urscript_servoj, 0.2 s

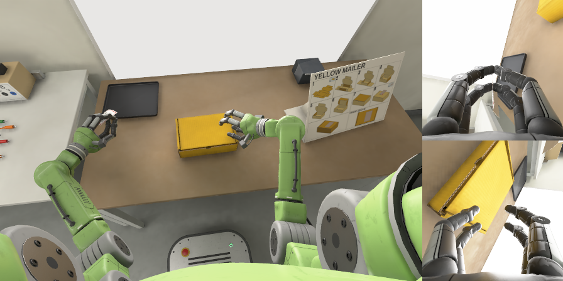R joints 15 -28 50 79 74 -91 -42, 530 -134 874, 54 59 -60, 34 50 80, 44, tips 18 -30 147, 18 30 146, -18 30 147, -18 -30 147. L joints 37 -20 48 63 99 -76 -43, 587 300 920, 87 -45 -19, -31 -22 -92, 0, tips 18 7 143, 18 -2 142, -18 -4 143, -18 5 143. Torso joints 704. Base. Camera 98 -7 1534, 49 -7 -87, -13 -99 0
servoj([0.2665, -0.4850, 0.8725, 1.3847, 1.2953, -1.5897, -0.7279]) # right
rq_move(166) # right
set_thumb([0.018, -0.030, 0.147]) # right
set_index([0.018, 0.030, 0.146]) # right
set_middle([-0.018, 0.030, 0.147]) # right
set_ring([-0.018, -0.030, 0.147]) # right
servoj([0.6414, -0.3485, 0.8317, 1.1015, 1.7287, -1.3315, -0.7443]) # left
rq_move(255) # left
set_thumb([0.018, 0.007, 0.143]) # left
set_index([0.018, -0.002, 0.142]) # left
set_middle([-0.018, -0.004, 0.143]) # left
set_ring([-0.018, 0.005, 0.143]) # left
set_torso([0.704])
set_base([0.000, 0.000, 0.0000])

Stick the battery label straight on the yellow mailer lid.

servoj([0.2693, -0.4834, 0.8717, 1.3826, 1.2988, -1.5915, -0.7298]) # right
rq_move(165) # right
set_thumb([0.018, -0.031, 0.147]) # right
set_index([0.018, 0.029, 0.146]) # right
servoj([0.6389, -0.3506, 0.8327, 1.1035, 1.7257, -1.3274, -0.7443]) # left
set_thumb([0.018, -0.016, 0.128]) # left
set_index([0.018, 0.029, 0.118]) # left
set_middle([-0.018, 0.030, 0.116]) # left
set_ring([-0.018, -0.029, 0.116]) # left
set_base([-0.001, 0.001, 0.0162])
